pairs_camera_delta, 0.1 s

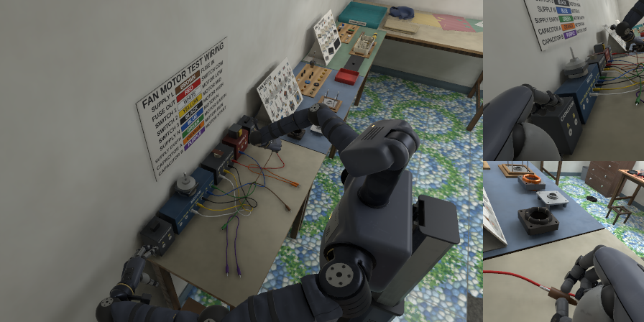R 156 -72 1657, -6 35 94, 97 -20 14, 0, tips 18 34 107, 19 56 108, 7 44 68, -10 42 60, -22 40 54. L -295 359 1073, 35 23 91, 13 95 -29, 96, tips 15 12 123, 21 -106 124, 4 -106 125, -13 -107 122, -28 -104 102. Camera 1166, 1 -71 -70

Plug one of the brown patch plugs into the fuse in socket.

R: position x=-7 y=-13 z=+11 rotation rx=+0.9 ry=-4.3 rz=-6.2 grip=-1 thumb thumb_x=+0 thumb_y=+4 thumb_z=-1 index index_x=+0 index_y=-4 index_z=-2 middle middle_x=+0 middle_y=+0 middle_z=+0 little little_x=+0 little_y=+0 little_z=+0 | L: position x=+0 y=+0 z=+0 rotation rx=+0.0 ry=+0.1 rz=+0.0
